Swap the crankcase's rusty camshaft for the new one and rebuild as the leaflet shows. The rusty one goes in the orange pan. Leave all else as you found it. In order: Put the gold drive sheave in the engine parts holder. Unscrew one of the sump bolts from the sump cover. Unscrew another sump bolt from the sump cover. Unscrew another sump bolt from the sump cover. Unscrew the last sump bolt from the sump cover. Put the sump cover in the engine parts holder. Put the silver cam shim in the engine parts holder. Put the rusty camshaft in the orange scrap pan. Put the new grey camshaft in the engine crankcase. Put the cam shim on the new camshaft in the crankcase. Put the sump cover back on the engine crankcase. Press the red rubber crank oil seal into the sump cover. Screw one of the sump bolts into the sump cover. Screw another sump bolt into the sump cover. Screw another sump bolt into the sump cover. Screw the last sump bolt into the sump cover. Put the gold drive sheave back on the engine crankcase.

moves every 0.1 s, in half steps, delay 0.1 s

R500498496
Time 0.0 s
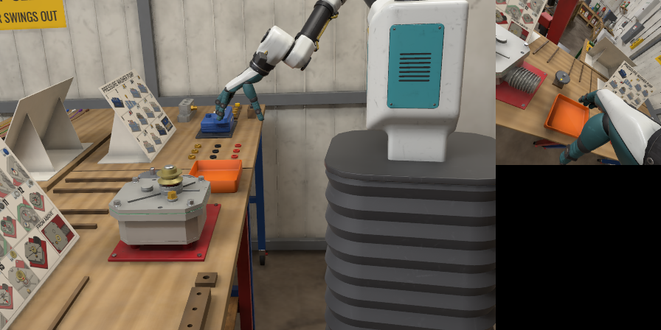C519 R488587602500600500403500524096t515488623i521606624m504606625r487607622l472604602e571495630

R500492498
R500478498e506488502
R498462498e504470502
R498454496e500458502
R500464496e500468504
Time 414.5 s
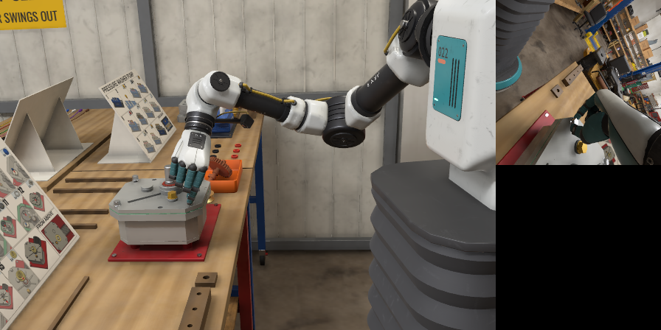C519 R462607509471596500501500400000t515536624i516559625m506544572r490541564l479539558e550576536

R501496493499596498500t502516494m500500497r500500497l501500498
R498496492496604495500m500500497l500500498
R497496493491610491500m500500497r500500497l500500498
R496496495486616489500
R495494498479622488500m500500497r500501497l500501498
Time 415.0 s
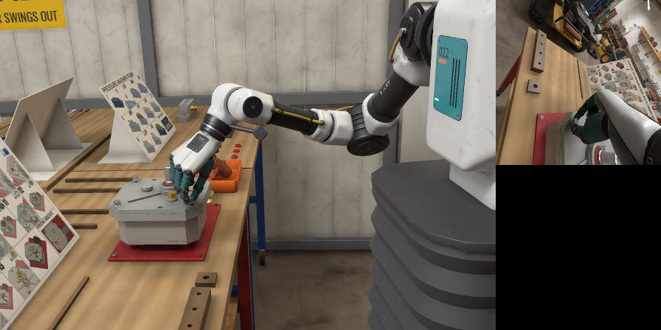C519 R462608509481597518430500429000t514537624i516559625m506544568r490541560l479540554e561584533

R496494500473622491500
R496496502467620496500t503516494m500500497r500501498l500501498
R499496503465620501500
R502496504465620510500
R505496502469622515500m500501499r500501499l500501499
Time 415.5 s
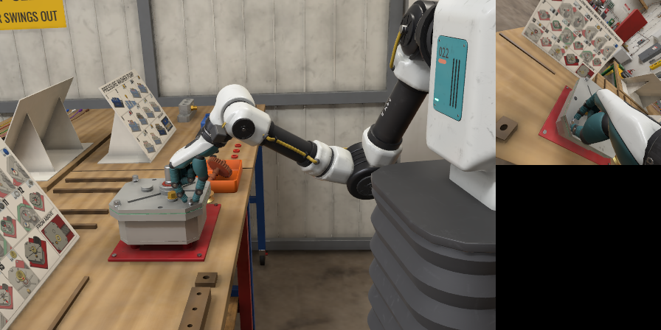C519 R462607509499600500403499522000t514536624i516559625m506544564r490542557l478541552e556598509

R506496499475622521500
R507498497482618522500
R506498495489610519500
R504496494495592513500
R502496495499570507500
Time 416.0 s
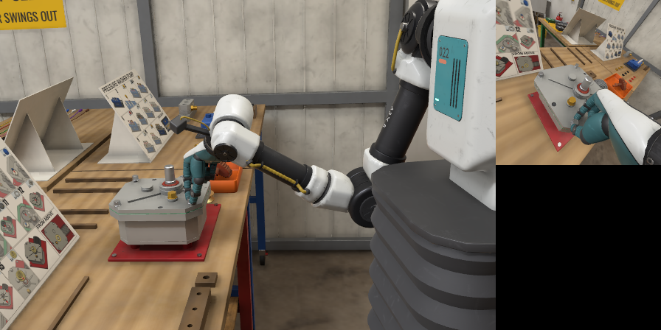C519 R462608509476597491464500593001t514536624i516559625m506545563r490542556l478542551e552603485

R502496495500542504500
hold
Rt505517494
hold
hold
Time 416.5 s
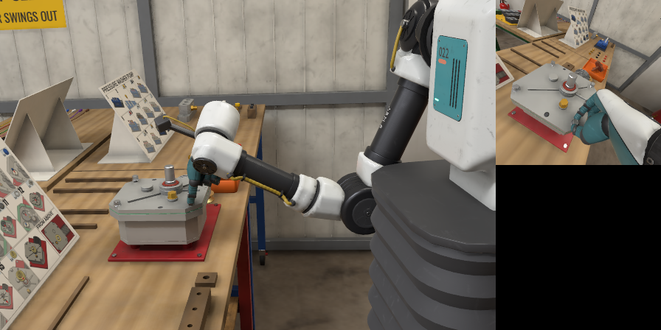C519 R462608508470596499497500600001t514536624i516559625m506545563r490542556l478542551e547601477

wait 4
Rt503512496i502489496
Rt501503499i501497499
R501494497500494500500t500499500i500501500
R502494499501480497500t500497500i499503500
R501496502502452495500t500493500i499505500m500500501
R499496503504426489500t501493500i500505500m500501503r500498503l500499501
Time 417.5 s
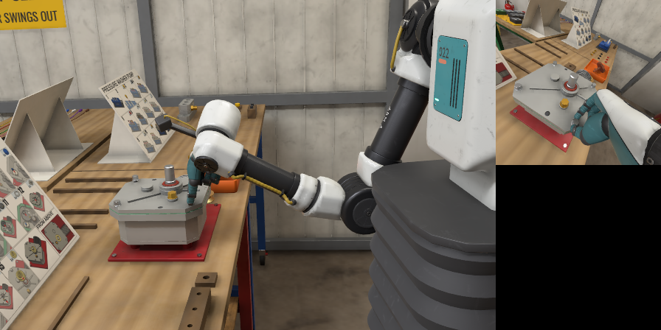C519 R462607508471596498492500600004t514535624i516561625m506545563r490542556l478542551e547602478

R498496501507404483500i500503500m500499506r500498506l501498505
R497496499513394481500t501498500m500497506l500498504
R496496497519388480500m500499506l501499506
R496496495524386480500m500500505r500500502
R497496493530386484500r500500502l501499504
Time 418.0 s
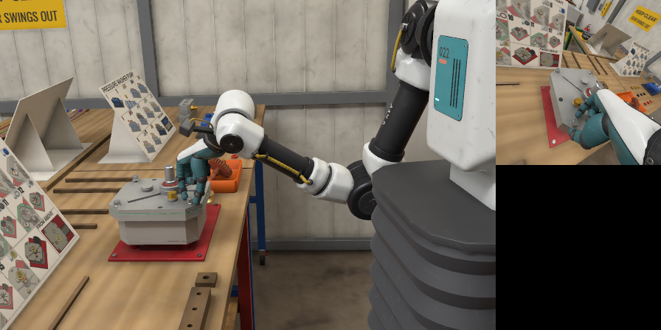C519 R462607509491599491425499566011t515528624i515566625m506543570r490540562l478540556e554601497

R498496492533386491500r500500502l500500502
R503498492532388498500m500500501r500500502l500500501
R505496493530388503500r500500502
R506498495528386509500
R506498495521386512500
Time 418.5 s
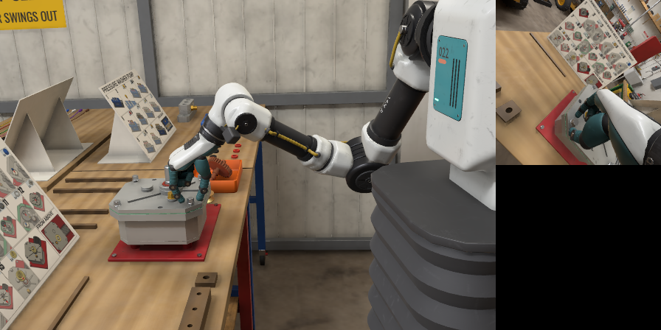C519 R462607508495598517406500467012t515528624i515566625m507543574r490540565l479539559e558592522

R505498497515388513500
R505498502508392512500
R504498503503394507500
R500498504499398503500
R499496503497406499500
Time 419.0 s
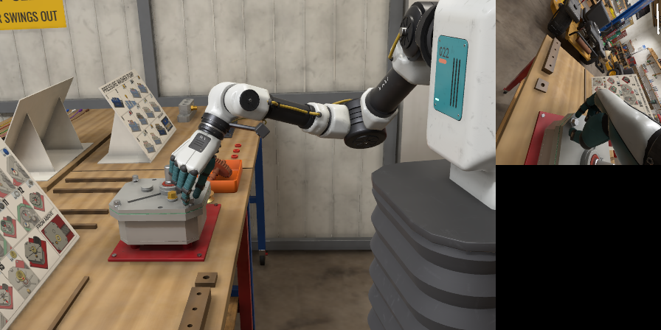C519 R463607509473595513460501408012t515528624i515566625m507543574r490540566l479539559e559577539

R498496501497418495500
R499496498497444495500
R499496498
hold
hold
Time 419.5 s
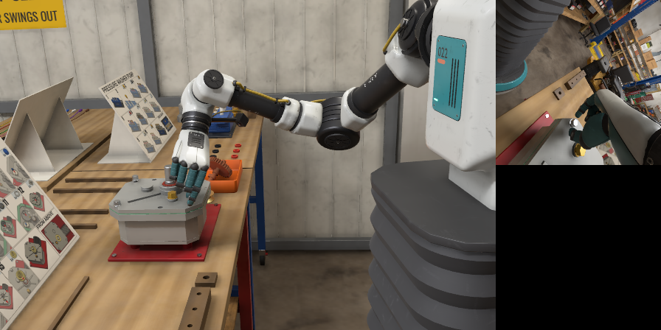C519 R462607508472596495517499401012t515528624i515566625m507543574r490540566l479539559e545577533

hold
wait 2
R501498497
hold
R502498499
hold
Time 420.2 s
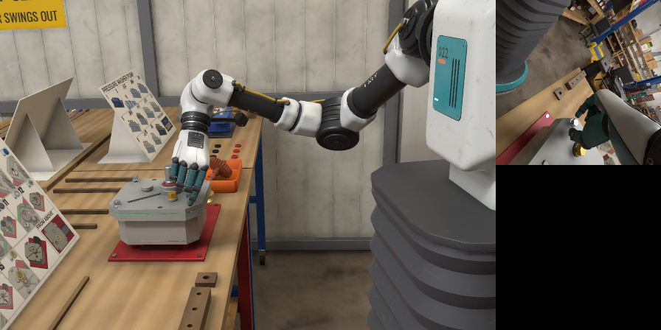C519 R462607509472596495517499401012t515528624i515566625m507543574r490540566l479539559e545577533

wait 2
Rt500504500i500495500
R501496497503502501500
R501496497503504501500t500504500i500495500
R501498497500504500500t500504500i501495500
R502498499500504500500i501495500
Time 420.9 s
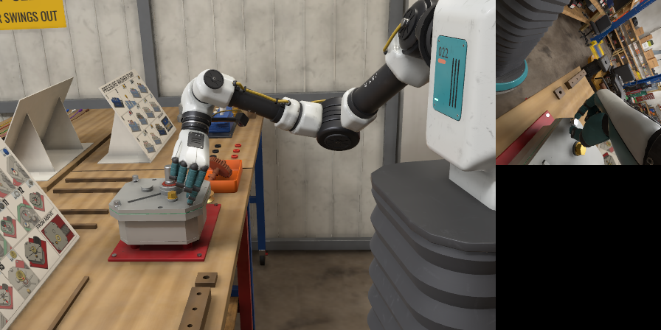C519 R462607509472596496515500401004t515533624i516560626m507544574r490540566l479539559e545577533

R502498499500504500500t500504500i500499500
R502498499501508502500t500504500
R501498497499514503500t500501500i500496499
R503498496499536503500t501506498i502489497m500500499r500500499l500500499
R502498495502562504500t502512495i503483494m500500497r500500497l500500497
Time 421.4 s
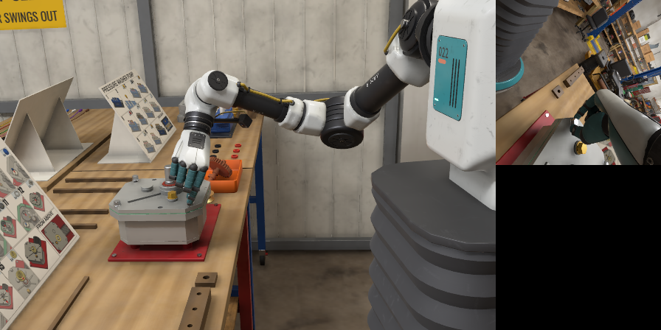C519 R462607509471596498507500400002t515535625i516560626m507544574r490540566l479539559e547577535

R502498495501584502500t502516494i503481493l501500497
R501496493500598500500m500500497r500500497
R499496494496606495500m500500497r500500497l501501498
R497496495491612491500m500500497l500500498
R496496495486618489500m500500497r500500497l500500498
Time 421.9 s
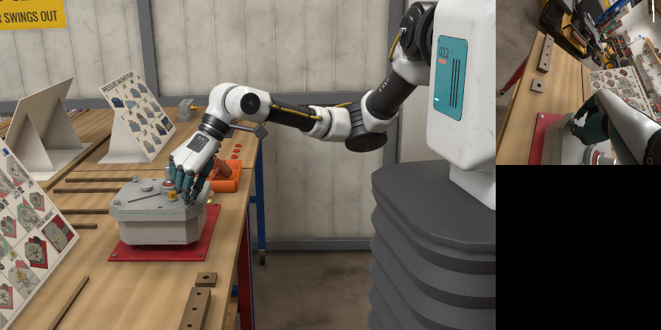C519 R462608509479596517437500422000t515536624i516558626m507544569r490540561l479540555e560580537

R495494498479620488500m500500497l500500498
R496494502472624491500m500500497r500501497l500501498
R499496503467622496500
R502496504465622501500m500500497l500501498
R504496503466622507500r499501499
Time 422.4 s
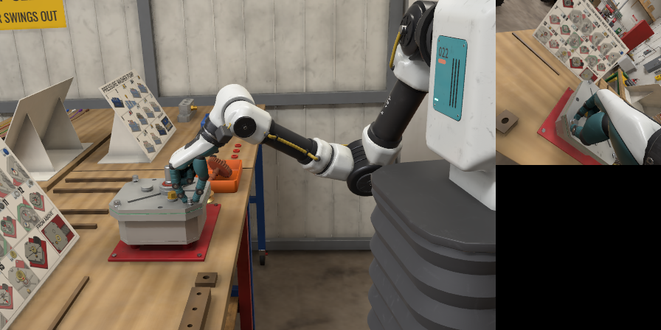C519 R462608509499600500402499522000t515536624i516558626m507544565r490541557l479541552e556598509

R505496502469622515500
R508496498475622521500
R507498497482618522500m500501499r500501499l500501499
R506498495490612520500
R505496493496592515500
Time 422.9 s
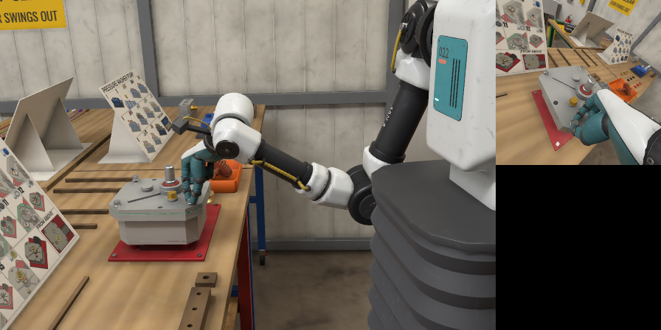C519 R462608509479597489456500590001t514535624i516558626m507545563r490542556l478542551e553602490

R503496492498568510500
R502496495500542504500
hold
R501496497500506500500
R501496497
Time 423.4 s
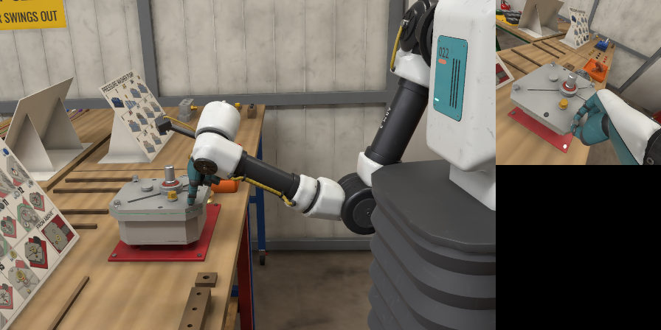C519 R462608509470596500497500600001t514535624i516558626m507545562r490542556l478542551e547601477

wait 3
R502496495t504516494r500501500
hold
hold
Rt504515495i503483494
Rt502507498i501492497
Rt500499500i500500499
R501496497500492500500t500497500i500502500
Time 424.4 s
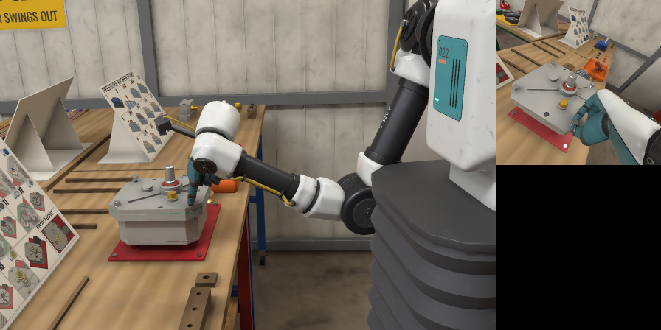C519 R462608508471596499497500600002t514535624i516560626m507545562r490543556l478542550e547601477

R502496499501480497500t500495500i500503500
R501496502501452493500t500494500i499506499m500499503r500498502l500499502
R499494503504426489500m500499504r500499503l500499503
R497494504507404483500t501498501i500503500m500499508r500498507l501498506
R496494502513394481500l501499503
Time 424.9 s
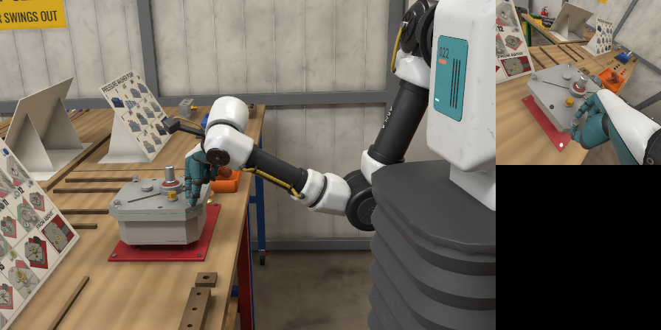C519 R462607508478597491461499592011t514529624i515566625m507544566r490542559l478541553e550602484

R496496497519388480500i500499500m499500504r500500502
R497496493524388482500m499500502r500500502l500500502
R497496490531386485500m500500502r500500502
R498496492533386491500m500500502r500499503
R501498493534386497500m500500502r500500502l500500502
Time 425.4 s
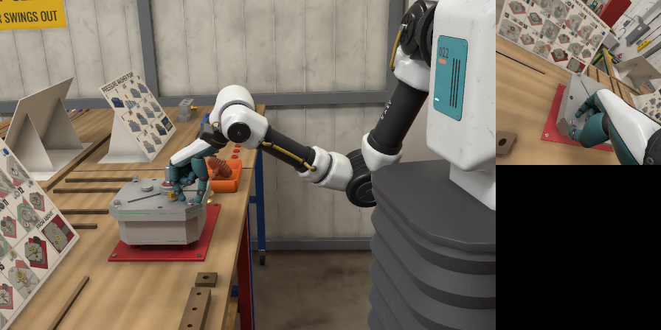C519 R462607508500600501403499523011t515529625i515566625m506543572r490541564l478540557e555599505

R504496494532388502500m500500502r500500501
R506498495528388507500
R507498497521386512500l501499501
R506498499515388513500t500499500
R505498502508392512500
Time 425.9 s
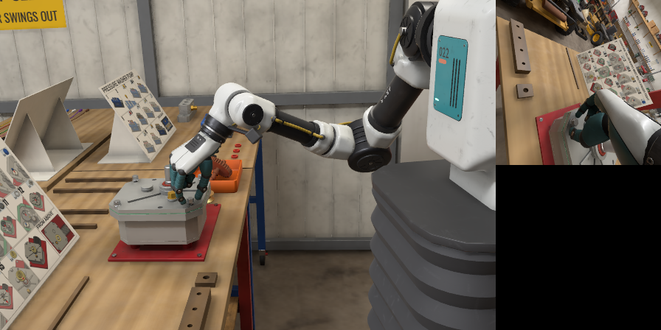C519 R462607508483597520425501434011t515529625i515566625m507543574r490541566l479539560e560589527

R504498503503394505500
R499496503499396503500
R498496501497406499500
R496496502497420495500
R498496501497446495500
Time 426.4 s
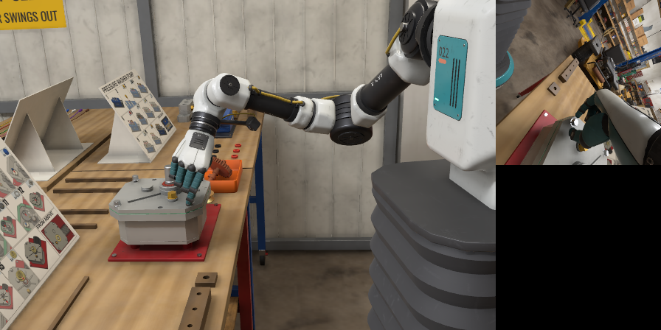C519 R462607509470596499505501400012t515528625i515566625m507543574r490540566l479539560e549577536

R499496498498474496500
R504496498
R504496498502500499500
hold
hold
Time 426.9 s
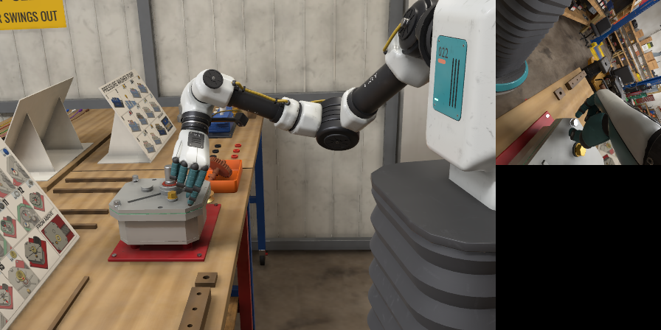C519 R462607509472596495517500401012t515528625i515566625m507543574r490540566l479539560e545577533

R501498497500502500500t500506499i500496500
hold
R502498499500504500500t500506500i500496500
R502498499500504500500i500496500
R502498499500504500500t500503500i500496500
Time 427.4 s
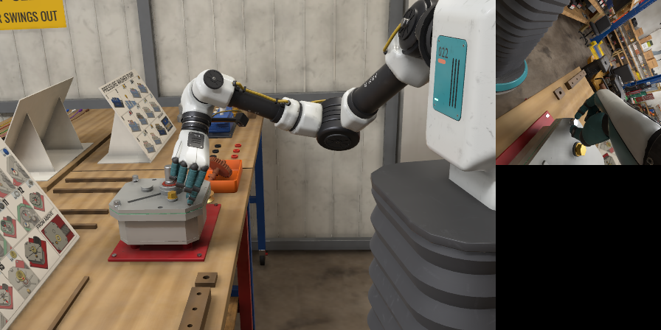C519 R462607509472596496515500401004t515534624i515562625m507543574r490540566l479539560e545577533

R501498497500504500500t500505500i500495500
R501496497501508502500t501504499i501497499
R501498497501514502500t501510497i501491497m500500498r500500498l500500498
R503498496502538504500t502516494i503485494m500500497r500500497
R503498496500562504500t502517494i503484494m500500497l501500497
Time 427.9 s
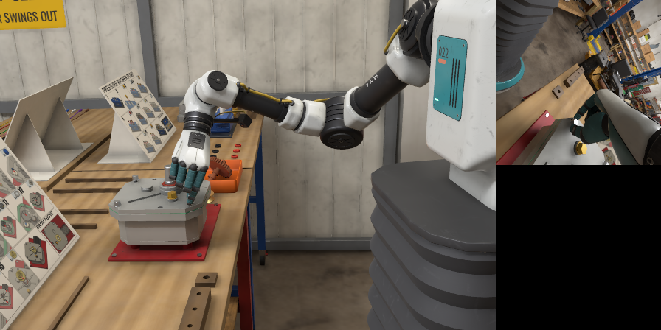C519 R462607509471596498507500400001t515536624i516559625m507543573r490540565l479539559e547577535

R502496495499584503500t502517494i503483494m500500497r500500497
R501496493499596498500m500500497r500500497l501501497
R498496492497606495500m500500497r500500497
R497496493492612493500t503516494i502482493m500500497r500500497l500500498
R496496495486618489500m500500497r500500497l500500498
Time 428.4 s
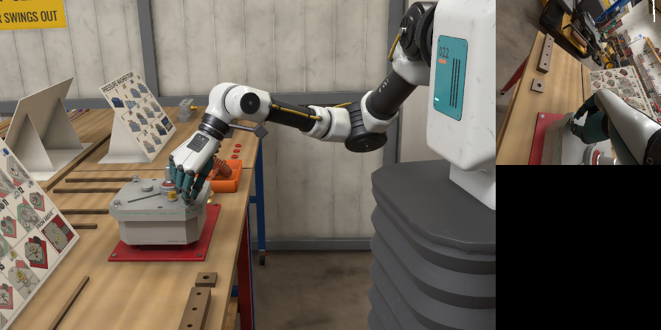C519 R462608509479596517437500423000t514537624i516559626m507544568r490540560l479540555e560580537

R495496498479620488500
R496496500472622491500m500500497r499501498l500501498
R497496504467622496500
R502496504465622501500
R504496503466622507500i503484494m500501498r500501499l500501499
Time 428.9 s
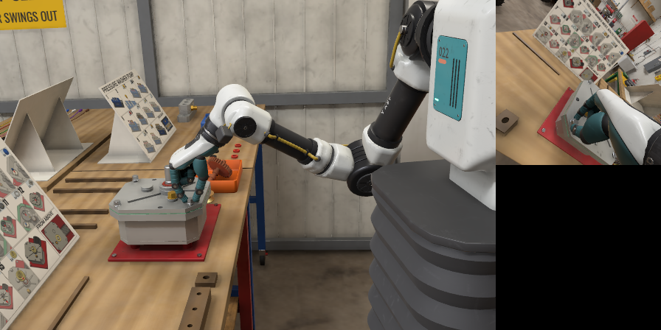C519 R462607509500600504401499512000t514536624i516559625m507544564r490541557l479540552e557597513

R505498502470624516500
R506498499475624521500
R507498497482618522500r500502499
R506498495489610519500
R504498494494592516500
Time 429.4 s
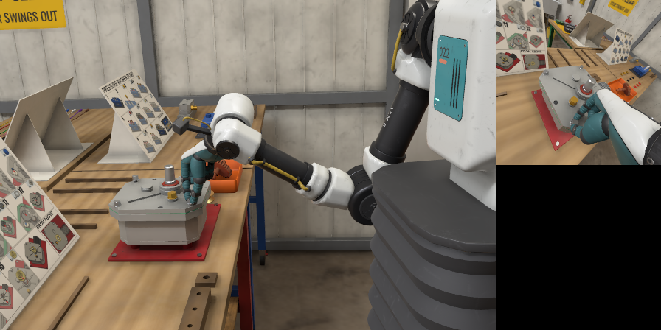C519 R462608509479597490456500590001t514536624i516559625m507545563r490543556l478541551e553603490

R501496493498568510500
R502496495500540504500
Rt505517494
R501496497500506500500
hold
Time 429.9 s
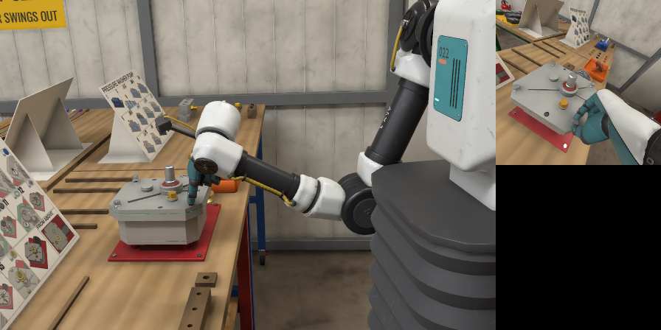C519 R462608508470596499497500600000t514536624i516559625m507545563r490543556l478541551e547601477

hold
Rt504512496i501488496
Rt501504499i500497499
R501496497500492500500t500499500i500501500
R502496499501478497500t500497500i500503500
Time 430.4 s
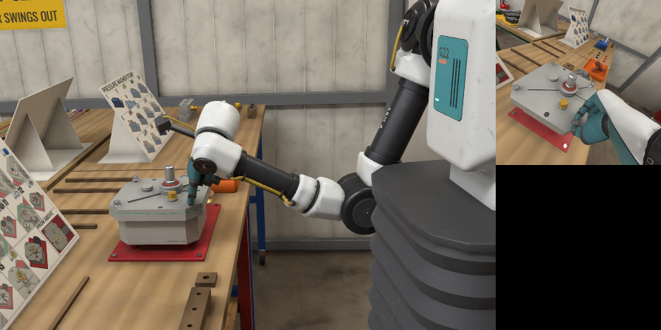C519 R462607508470596499496500600002t513535624i516560626m507545563r490543556l478541551e547601477

R501498502501452493500t500494500i500505500m500500501
R499496503504426489500t501493500i500506500m500500502r500499502l501498503
R498496501507406483500t501495500i499503500m500499507r500498506l500498505
R496494500513394481500t501498500m500499505r500498504l500499504
R496496497519388480500m499499507r500498506l500500502
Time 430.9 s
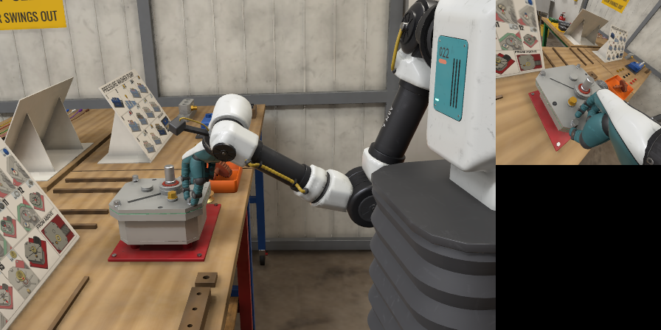C519 R462608509486598489438500579012t514528624i515566626m507544568r490541560l478539555e553602492

R497496495524386482500m499500505r500499505l500500502
R498496492531386485500m500500505
R498496492533388491500
R500498491534386497500r500500501l501500502
R503496492532388502500
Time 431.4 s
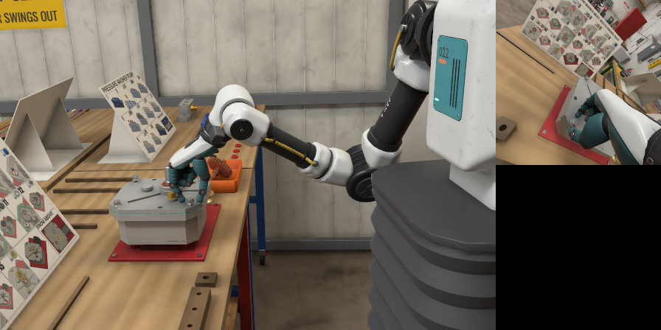C519 R462608509500600507400500504011t514528624i515566626m507543574r490540565l478539557e556598509

R506498495526388508500
R507498497521386512500l500500501
R508498498515388513500
R505498502510392511500
R504498503503394507500
